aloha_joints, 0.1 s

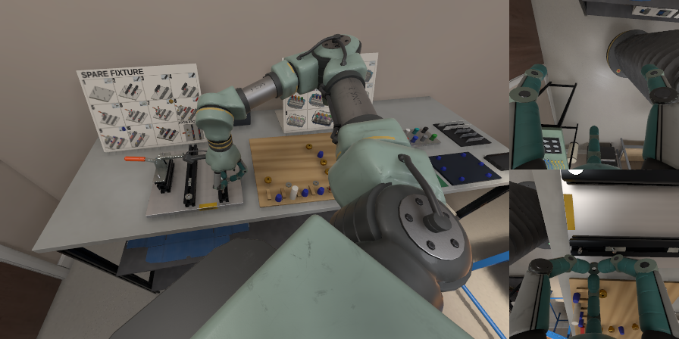R joints 103 51 -113 123 -117 89 -73, 409 -240 77, 0 -1 -100, 46 -89 1, 15, tips 0 -16 132, 13 7 133, -14 7 133. L joints -3 127 24 125 -79 100 -80, 307 333 323, 0 0 -100, 0 -100 0, 142, tips 0 82 147, 71 -41 147, -71 -41 147. Torso joints 379. Base. Head -43 49. Camera 82 -52 551, 48 -45 -75, -68 -74 0
[-0.047, 2.225, 0.417, 2.175, -1.385, 1.746, -1.388, 1.00, 0.000, 0.082, 0.147, 0.071, -0.041, 0.147, -0.071, -0.041, 0.147, 1.798, 0.885, -1.975, 2.150, -2.036, 1.559, -1.271, 0.10, 0.000, -0.016, 0.132, 0.013, 0.007, 0.133, -0.014, 0.007, 0.133, 0.379, 0.000, 0.000, 0.000, -0.744, 0.851]

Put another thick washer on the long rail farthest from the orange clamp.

[-0.046, 2.225, 0.417, 2.176, -1.385, 1.746, -1.387, 1.00, 0.000, 0.082, 0.147, 0.071, -0.041, 0.147, -0.071, -0.041, 0.147, 1.770, 0.834, -1.952, 2.179, -2.050, 1.554, -1.184, 0.00, 0.000, -0.013, 0.130, 0.008, 0.004, 0.129, -0.009, 0.006, 0.129, 0.379, 0.000, 0.000, 0.000, -0.744, 0.851]
